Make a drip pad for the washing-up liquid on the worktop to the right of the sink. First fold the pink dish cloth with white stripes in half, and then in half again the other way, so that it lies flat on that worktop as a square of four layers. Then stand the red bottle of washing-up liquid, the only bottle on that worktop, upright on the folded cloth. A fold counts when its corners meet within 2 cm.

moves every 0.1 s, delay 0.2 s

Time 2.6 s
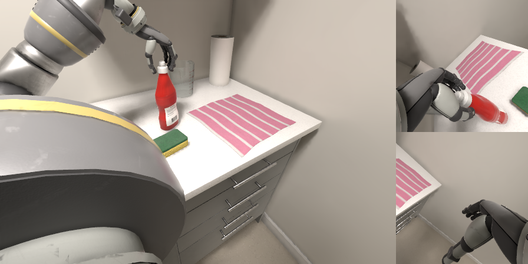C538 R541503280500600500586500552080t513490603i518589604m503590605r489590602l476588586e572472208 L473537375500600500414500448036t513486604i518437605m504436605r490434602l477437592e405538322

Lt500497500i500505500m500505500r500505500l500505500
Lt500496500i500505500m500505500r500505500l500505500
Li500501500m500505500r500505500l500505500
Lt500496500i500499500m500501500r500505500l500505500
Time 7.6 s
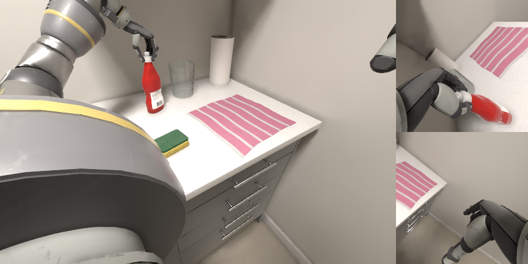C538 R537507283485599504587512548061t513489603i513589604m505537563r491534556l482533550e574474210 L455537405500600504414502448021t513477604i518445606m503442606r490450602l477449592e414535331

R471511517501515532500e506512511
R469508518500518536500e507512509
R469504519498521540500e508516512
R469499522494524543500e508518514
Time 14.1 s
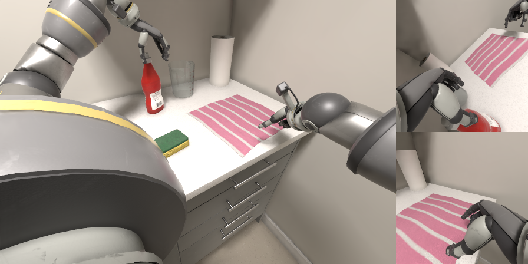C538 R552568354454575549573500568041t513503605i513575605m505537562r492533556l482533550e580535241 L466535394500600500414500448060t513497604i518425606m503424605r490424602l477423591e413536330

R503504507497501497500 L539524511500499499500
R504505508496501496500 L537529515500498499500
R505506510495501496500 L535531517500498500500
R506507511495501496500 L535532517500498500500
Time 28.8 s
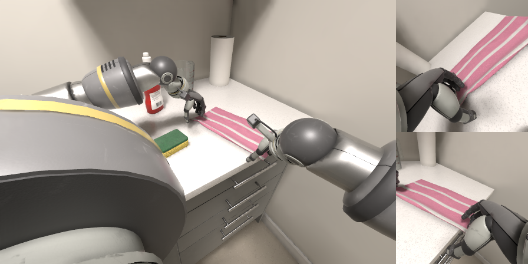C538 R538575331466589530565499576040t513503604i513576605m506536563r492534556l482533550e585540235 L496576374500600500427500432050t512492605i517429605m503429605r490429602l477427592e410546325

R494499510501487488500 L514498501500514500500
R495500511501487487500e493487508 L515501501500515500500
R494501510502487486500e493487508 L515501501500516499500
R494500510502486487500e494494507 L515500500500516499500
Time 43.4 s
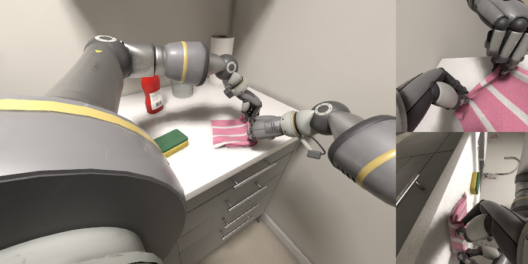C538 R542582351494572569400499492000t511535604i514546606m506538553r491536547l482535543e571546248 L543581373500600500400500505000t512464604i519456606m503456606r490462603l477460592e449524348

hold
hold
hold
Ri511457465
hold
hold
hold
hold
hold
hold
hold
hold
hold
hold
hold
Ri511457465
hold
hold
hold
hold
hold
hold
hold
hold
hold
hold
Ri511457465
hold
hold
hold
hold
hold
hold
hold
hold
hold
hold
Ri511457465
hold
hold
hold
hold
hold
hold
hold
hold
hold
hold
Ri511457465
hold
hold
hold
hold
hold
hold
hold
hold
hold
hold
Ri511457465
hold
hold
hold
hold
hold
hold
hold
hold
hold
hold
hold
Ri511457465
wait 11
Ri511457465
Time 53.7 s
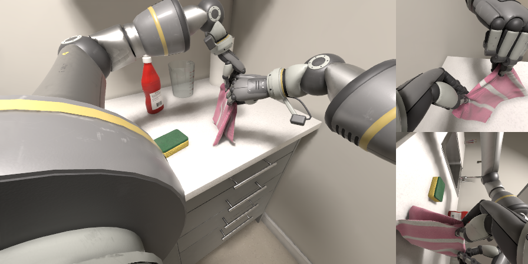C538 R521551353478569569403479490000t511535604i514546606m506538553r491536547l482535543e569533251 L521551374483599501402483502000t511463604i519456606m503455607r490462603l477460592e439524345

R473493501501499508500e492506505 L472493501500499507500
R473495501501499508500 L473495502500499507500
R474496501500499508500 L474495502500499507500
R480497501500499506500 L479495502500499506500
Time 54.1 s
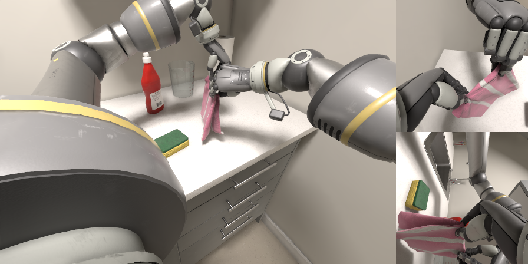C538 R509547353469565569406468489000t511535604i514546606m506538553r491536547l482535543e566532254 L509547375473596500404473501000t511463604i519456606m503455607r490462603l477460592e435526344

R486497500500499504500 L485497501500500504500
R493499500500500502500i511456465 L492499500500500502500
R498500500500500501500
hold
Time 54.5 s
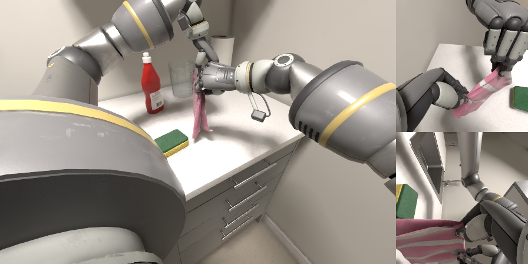C538 R500545354463563568409460488000t511535604i514546606m506538553r491536547l482535543e562535256 L500545375466594500406466500000t511463604i519456606m503454607r490462603l477460592e432528343

Rt509541469
hold
L500500501
hold
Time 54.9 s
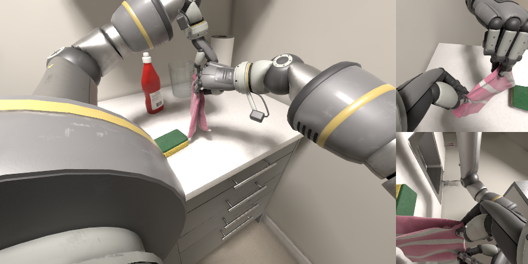C538 R500545354463563568409459488000t511536604i514546606m506538553r491536547l482535543e562536256 L500545375466594500406466500000t511462604i519456606m503454607r490462603l477460592e432528342

hold
hold
hold
hold
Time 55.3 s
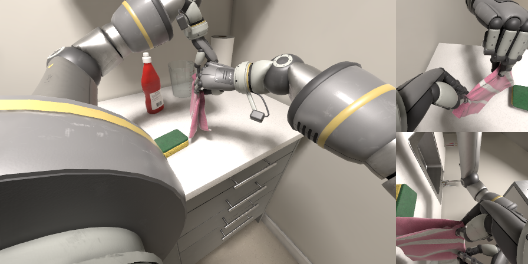C538 R500546354463563568409459488000t511536604i514546606m506538553r491536547l482535543e562536256 L500545375466594500406466500000t511462604i519456606m503454607r490462603l477460592e432528342

hold
hold
hold
hold
hold
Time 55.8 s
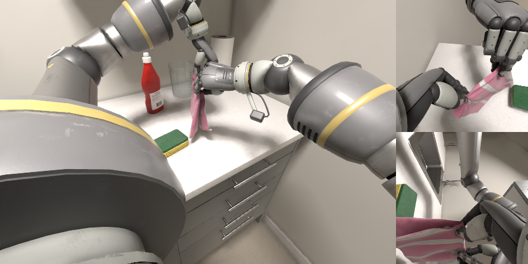C538 R500546354463563568409459488000t511536604i514546606m506538553r491536547l482535543e562536256 L500545375466594500406466500000t511462603i519456606m503454607r490462603l477460592e432528342

hold
hold
hold
hold
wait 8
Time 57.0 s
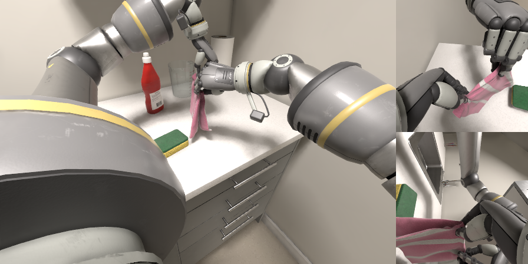C538 R500546354463563568409459488000t511536604i514546606m506538553r491536547l482535543e562536256 L500545375466594500406466500000t510462603i519456606m503453608r490462603l477460592e432528342

hold
hold
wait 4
R504509499 L504508500
R509518499500500499500 L509518500
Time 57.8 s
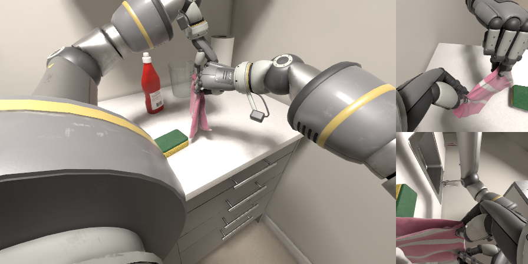C538 R500546354463563568409459488000t511536604i514546606m506538553r491536547l482535543e562536256 L500545375466594500406466500000t510462603i519456606m503453608r490462603l477460592e432528342

R516525500e506512495 L516525501
R522527500500500499500 L521528501
R530525499500500498500i511456464 L529525500500500499500
R536520499500500496500 L536520500500500498500
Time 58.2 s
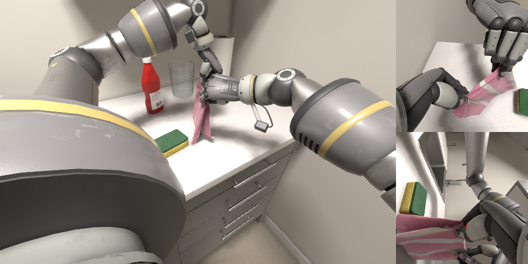C538 R506555354463563569409461488000t511536604i514546606m506538553r491536547l482535543e564541254 L506555375466594500406466500000t510462603i519456606m503453608r490462603l477460592e434528343

R542515499500500492500 L541515500500500494500
R543513499500500489500e508491496 L543514501500500490500
R540518500500500487500e506491497 L540519501500500489500
R536525500500500487500 L535525500500500488500
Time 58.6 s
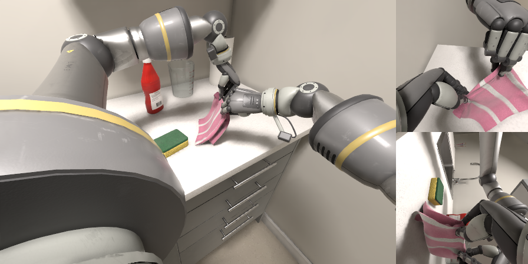C538 R521562354469566569406469488000t511536604i514546606m506538553r491536547l482535543e566543252 L521561375471596499404471500000t510462603i519456606m503453608r490462603l477460592e440523345

R532528500500500488500 L531528501500500489500
R528526499500500489500 L528526501500500489500
R525522499500500490500 L525523500501500490500
R523520499499500491500 L523521500501500492500e511506503
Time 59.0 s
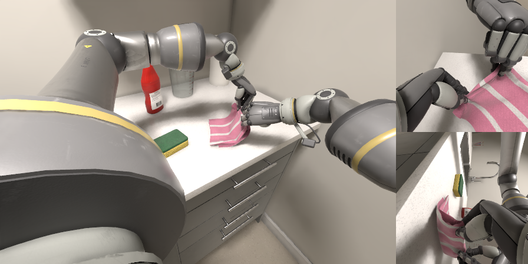C538 R538574354483570569402488487000t511536604i514546606m506538553r491536547l482535543e567542251 L538573375489599499401489500000t510462603i519456606m503453608r490462603l477460592e448521348

R518517500499500493500 L519517501500500493500
R513512500500500495500 L513513501500500494500
R507506499500500497500 L507506501
R503502499
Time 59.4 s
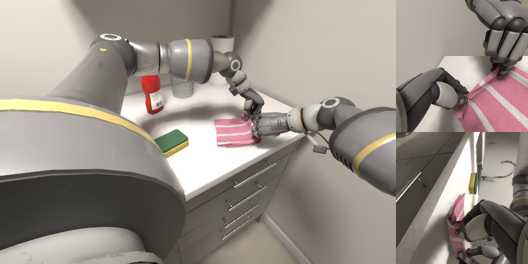C538 R546581354490572569401498487000t511536604i514546606m506538553r491536547l482535543e566543252 L546580375498600500400498500000t510462603i519456606m503453608r490462603l477460592e452523349

hold
L500501501
hold
hold
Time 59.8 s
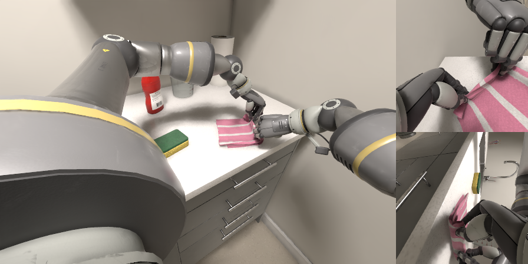C538 R547582354491572569401500487000t511536604i514546606m506538553r491536547l482535543e566543252 L547581375500600500400500500000t510462603i519456606m503453608r490462603l477460592e453524349

hold
hold
hold
hold
hold
hold
hold
hold
hold
hold
hold
hold
Ri511456465
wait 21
Ri511456465
hold
hold
hold
hold
hold
hold
hold
hold
hold
hold
hold
Li495529483
hold
hold
hold
hold
hold
hold
hold
Ri511456465
hold
hold
hold
hold
hold
hold
hold
hold
hold
hold
hold
hold
hold
hold
hold
hold
hold
hold
hold
Ri511456465
hold
hold
hold
hold
hold
hold
hold
hold
hold
hold
hold
hold
hold
hold
hold
hold
hold
hold
R501500500501502505500 L501499500500500504500
R503500499501503510500i511456465 L502499500500500508500
R505500499502504514500 L505499501500499512500
R504500500502505517500 L505499501500499515500
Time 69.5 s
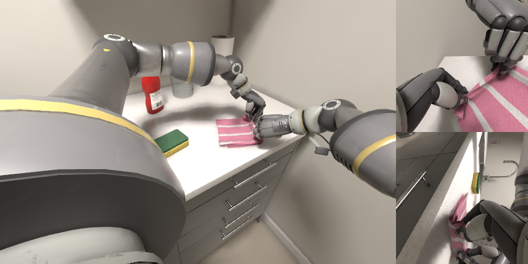C538 R547582354490572569401497488000t511536604i514547606m506538553r491536547l482535543e566544252 L547582375498600500400498500000t510462603i519456606m503453608r490462603l477460592e454523349

R504500499502505517500 L505500500500500515500
R504501499502505517500 L505500500500500515500
R504501499503506518500e503515493 L505500500500500516500
R505501499503506518500e503515493 L504501501500500516500
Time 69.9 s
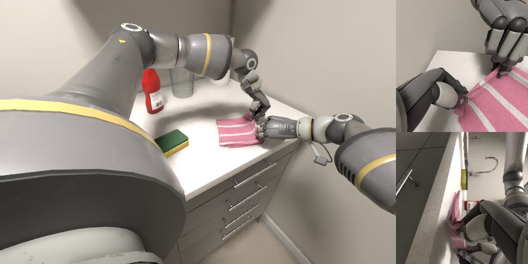C538 R549582353477565572404472495000t510536604i514547606m506538553r491536547l482535543e567552250 L549581375475597500403475500000t510462603i519456606m503453608r490462603l477460592e468517350

R505501499502505517500e500517495 L505501501500500515500
R504501500502505517500e498517496 L505501501500500515500
R504500500502505518500 L504500501500500516500
R504500499502505518500 L504500500500500515500
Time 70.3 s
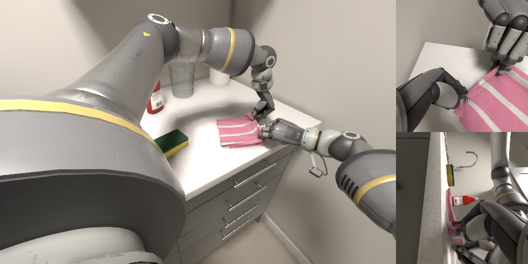C538 R550582353469557576413451501000t510537603i514547606m506538553r491536547l482535543e567557248 L550581375455590500410455500000t510462603i519456606m503453608r490462603l477460592e478515349

R503501499502505515500t510539470 L504500500500500513500
R502501499502504512500 L503501500500500510500
R501500499501502507500 L502501500500500505500
Ri511455464
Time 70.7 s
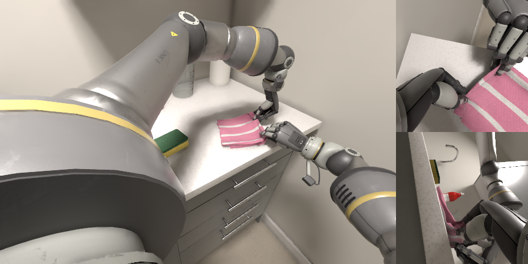C538 R551582353462546580428431505000t510537603i514547606m506538553r491536547l482535543e565564246 L551581375437578500422437500000t510462603i519456606m503453608r490462603l477460592e492514346

R500499500 L499500501
hold
Lt509461471i495529483r500499500
L501500500t506474484i497518491m501509493r499492501l498494501
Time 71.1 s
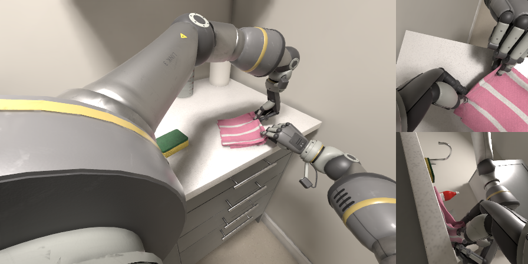C538 R552582353460542581433426506000t509538603i514547606m506538553r491536547l482535543e565566246 L551581375433575500425433500000t510462603i519456606m503453608r490462603l477460592e495514345

L501500500t503503499i499493500m500491499r498481501l497481502
L503500500500500498500t502526502i500480500m500479499r499476500l499475501
L504500501500500496500t503530501i499479499m500482498r500478499l502477499
L506500500500500492500t502528501i499480498m500485498r501487499
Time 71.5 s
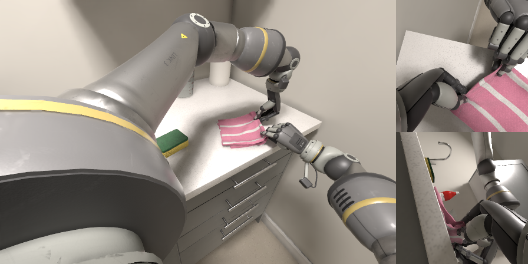C538 R552582353460542581433426506000t509538603i514547606m506538553r491536547l482535543e565565246 L552581375434575500425434500000t510462603i519452606m503449607r488450603l474449594e495514345

L509500500500501488500t500511500i499491499m500495499r501492499
L511499500500500484500l500497499
L512498500500500482500
L511493500500500482500t500499500i500501500
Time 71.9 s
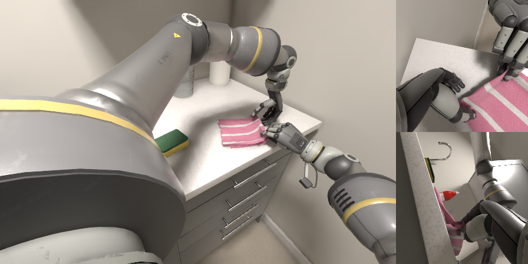C538 R552582353460542581433426506000t509538603i514547606m506538553r491536547l482535543e565566246 L555581375445584500416445500047t513491605i518431605m503432605r489432602l477431592e492515346

L508488500500500483500
L503485499500499486500
L496484499500498489500
L489480499500497488500
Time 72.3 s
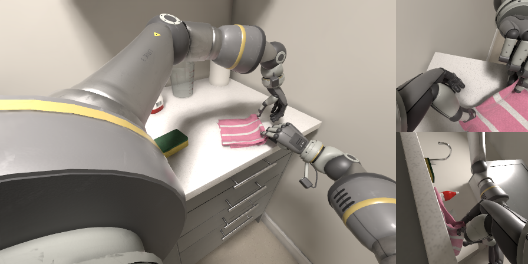C538 R552582353460542581433426506000t509538603i514547606m506538553r491536547l482535543e565566246 L560578375469595500405469500045t513490605i518432605m503432605r489431602l477429592e482515348

L482478497500495485500
L473484493501495484500
L465493488501495484500
L461499485501495484500
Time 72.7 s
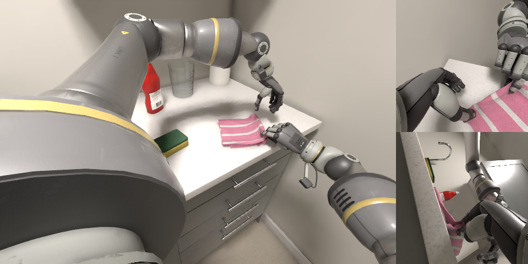C538 R552582353460542581433426505000t509538603i514547606m506538553r491536547l482535543e565565246 L553569374492600500401492493045t513490605i518432605m503432605r489431602l477429592e460516349

L461501483502496483500
L464503480502496484500
L470505477502495486500
Ri511455464 L481509472503494488500
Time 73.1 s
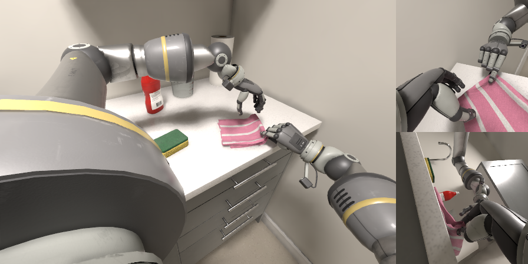C538 R552582353460542581433426506000t509538603i514547606m506538553r491536547l482535543e565565246 L539568367514599503402515487045t513490605i518432605m503432605r489431602l477429592e438527345

R501500500 L491513468504493489500e473524480
L495515465505493490500
L496514466505494490500
L498510473503496492500
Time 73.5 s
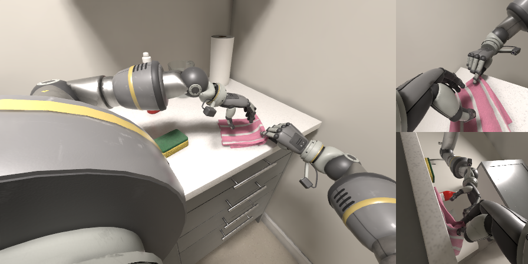C538 R552582353460542581433426506000t509538603i514547606m506538553r491536547l482535543e565565246 L532574353533594512409535478045t513490605i518432605m503432605r489431602l477429592e418545333

L499507482502497495500
L500503491
L500501498
L500501501500500500500
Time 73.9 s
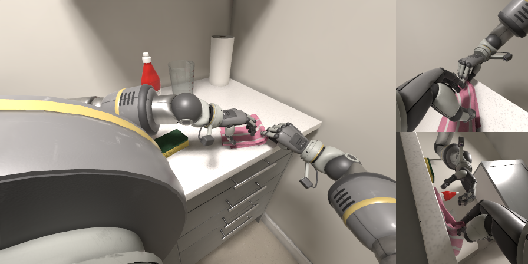C538 R552582353460542581433426506000t509538603i514547606m506538553r491536547l482535543e565565246 L531577344541590517414544475045t513490605i518432605m503432605r489431602l477429592e415550329

hold
hold
L500506501
L501511503
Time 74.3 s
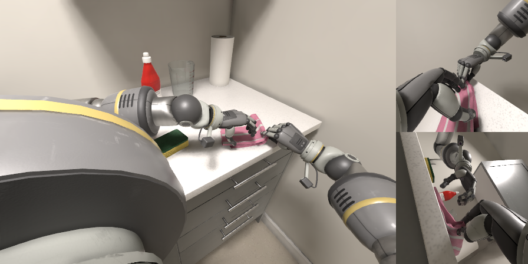C538 R552582353460542581433426506000t509538603i514547606m506538553r491536547l482535543e565565246 L532577344541590517414544475045t513490605i518432605m503432605r489431602l477429592e415551329

L501511506
L501508507
L500505506
L500503504
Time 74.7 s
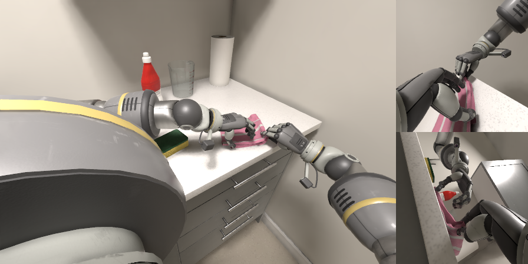C538 R552582353460542581433426506000t509538603i514547606m506538553r491536547l482535543e565565246 L532581346541590517414544475045t513490605i518432605m503432605r489431602l477429592e415551329

L500503502
L500503501
L498502501
L496502501
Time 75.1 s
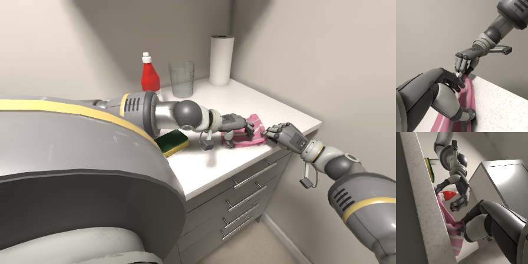C538 R552582353460542581433426506000t509538603i514547606m506538553r491536547l482535543e565565246 L532582348541590517414544475044t513489605i518432605m503432605r489431602l477429592e416551329

L493501501
L492501501
L492501501t499503500
R500500500 L493501501
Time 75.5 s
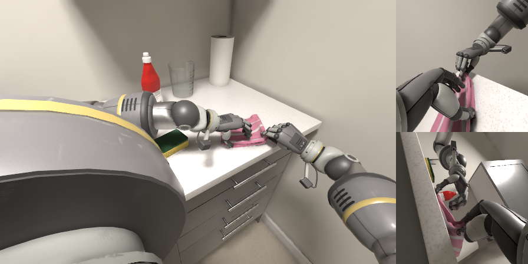C538 R552582353460542581433426506000t509538603i514547606m506538553r491536547l482535543e565565246 L530582348541590517414544475043t513487605i518432605m503432605r489431602l477429592e414552328

L494501501t499504500
L495501501
Ri511455464 Lt499505500
Lt499506500
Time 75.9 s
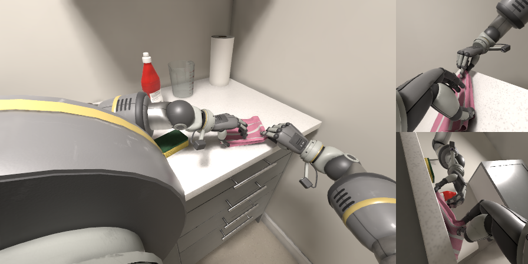C538 R552582353460542581433426505000t509538603i514547606m506538553r491536547l482535543e565566246 L527582348541590517414544475042t513487604i518432605m503432605r489431602l477429592e411552325

Lt499507500
hold
Rt510537472i510457467 Lt500507500
R501500500t508526484i507466479m500500502r500500501l500500501 Lt500508500
R502500500t504498499i501490495m500497504r501499505l500499503
R504500501500500497500t504477502i499516499m500499506l501498504
R505500501499500494500t504475501i499521499m500500505r500498507l501498505 Lt500508500
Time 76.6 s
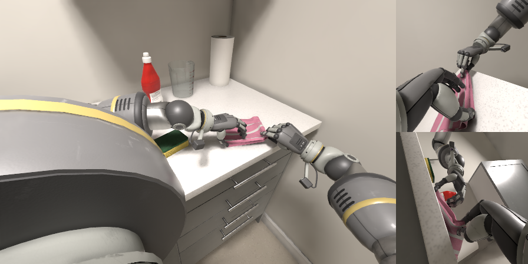C538 R552582353460542581433426506000t509537603i514547606m506538554r491536547l481535543e565566246 L527582348541590517414544475043t513488604i518432605m503432605r489431602l477429592e411552325

R505500500497500491500t503476500i499525499m500500504r500499504
R507501500496500488500t500490500i499511500m500499503l500499503 Lt500507500
R510500501496500486500i500502500m500500503r500500501
R510500501496500485500i500497501r500500501l500500501
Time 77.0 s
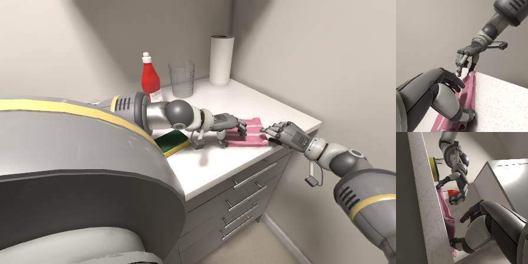C538 R554582353465549580425434507025t513514604i513567604m506536560r492534554l482533549e566563246 L527582348541590517414544475045t512490604i518432605m503432605r489431602l477429592e411552325

R510495501496500484500 L500500500
R509489501496500485500t500501500 L501497500
R504481501496500485500e514474497 L501494498
R499475499496500484500 L501491496t501502500
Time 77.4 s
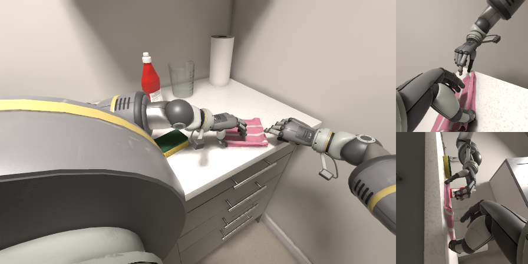C538 R559581354478560577412454511027t512512604i513566605m506536562r492534555l482533550e570557245 L527582348540590517413544475047t512492604i518432605m503432605r489431602l477429592e411552325

R493472490496500484500 L500487494t500496500
R488474481496500485500 L500484493t500494500
R487481475496500486500 L500485494
R487487475497500488500e519467480 L500488496
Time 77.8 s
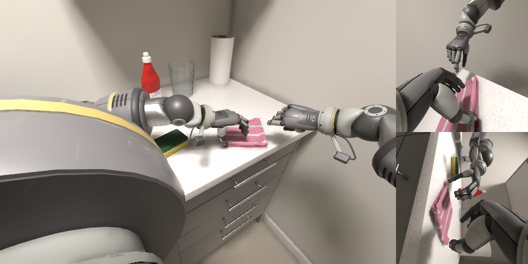C538 R558570351494568573404477513025t512513604i513565605m506536562r492534555l482533550e578545242 L527577346541590517414544475049t513494604i518432605m503432605r489431602l477429592e411552324

R492494484498499493500e510478488 L500493499
R497498495
hold
hold
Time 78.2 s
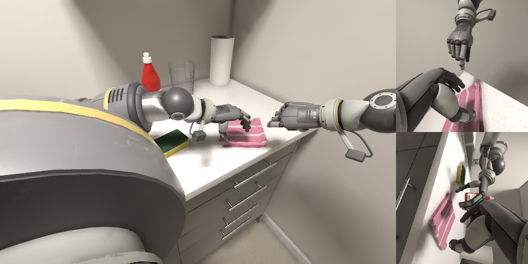C538 R555566342504571570401492514025t512513604i513565605m506536562r492534555l482533550e586532234 L527573345541590517414544475045t513490604i518432605m503432605r489431602l477429592e411552325

hold
hold
R500500497 L498494503499499501500t500503500i500496500m500496500r500497500l500497500
R500500494 L494486507498499503500t500507500i500493500m500493500r500493500l501496500
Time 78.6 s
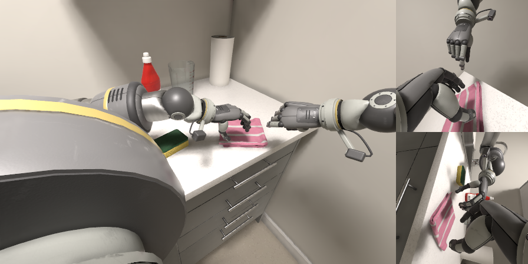C538 R554566342503571570401492513025t512513604i513565605m506536562r492534555l482533550e586532234 L527573345541590517414544475045t513490604i518432605m503432605r489431602l477429592e411552325

R500499489 L488476513496498505500t500508500i500492500m500492500r500492500l501496500
R500499484 L482468518495498506500
R500498478 L476465521495497507500l500497499
R500498474 L471467522495496508500e498495501
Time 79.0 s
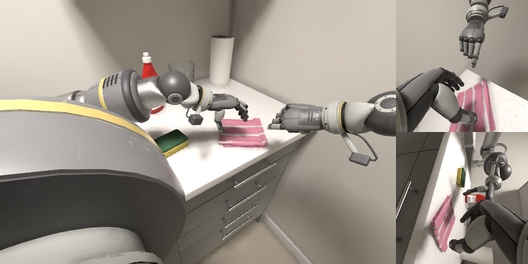C538 R554565338503571570401492513025t512513604i513565605m506536562r492534555l482533550e589531229 L522563350534593513412537471060t512497604i518424605m503424605r489424602l477424591e411549325

R500497472 L466472523496496508500
R499497471e514490475 L462475525497496507500
R499499471e513490475 L461478525497496507500e498499499
R500498471 L462478525497495507500e499494501
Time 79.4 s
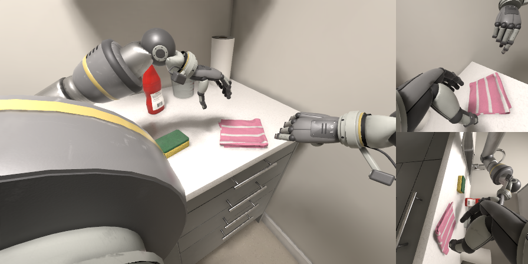C538 R555565328504571570401492513025t512513604i513565605m506536562r492534555l482533550e594530222 L509552359524597509410526464062t512498604i518424605m503423605r489423602l477422591e411549325

R499495470 L461476524497495507500
R498497470 L460476524497495507500
R501501471 L463481526497496507500
R502499472 L465484527497496507500
